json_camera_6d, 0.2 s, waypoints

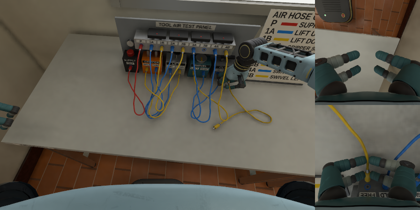R 331 -88 727, 0 48 88, -99 -10 5, 1, tips 19 -8 108, 19 9 107, -19 12 107, -19 -12 107. L -452 54 455, 0 50 86, -100 0 0, 28, tips 19 22 109, 19 -22 109, -19 -22 109, -19 22 109. Base. Head 0 60. Camera 611, 0 -50 -86
{"right": {"position": [0.331, -0.088, 0.727], "rotation": [-0.110, 0.871, -0.479, -0.994, -0.096, 0.054], "gripper": 0.001, "thumb": [0.019, -0.008, 0.108], "index": [0.019, 0.009, 0.107], "middle": [-0.019, 0.012, 0.107], "ring": [-0.019, -0.012, 0.107]}, "left": {"position": [-0.452, 0.054, 0.455], "rotation": [-0.001, 0.864, -0.503, -1.000, -0.001, 0.001], "gripper": 0.028, "thumb": [0.019, 0.022, 0.109], "index": [0.019, -0.022, 0.109], "middle": [-0.019, -0.022, 0.109], "ring": [-0.019, 0.022, 0.109]}, "base": [0.000, 0.000, 0.000], "head": [-0.002, 1.040]}

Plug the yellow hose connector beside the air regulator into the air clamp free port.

{"right": {"position": [0.331, -0.096, 0.729], "rotation": [-0.110, 0.871, -0.479, -0.994, -0.096, 0.054], "gripper": 0.000, "thumb": [0.019, 0.000, 0.101], "index": [0.019, -0.004, 0.097], "middle": [-0.019, -0.001, 0.097], "ring": [-0.019, 0.001, 0.098]}, "left": {"position": [-0.452, 0.054, 0.455], "rotation": [-0.001, 0.864, -0.503, -1.000, 0.000, 0.002], "gripper": 0.029, "thumb": [0.019, 0.022, 0.109], "index": [0.019, -0.022, 0.109], "middle": [-0.019, -0.022, 0.109], "ring": [-0.019, 0.022, 0.109]}, "base": [0.000, 0.000, 0.000], "head": [-0.002, 1.039]}
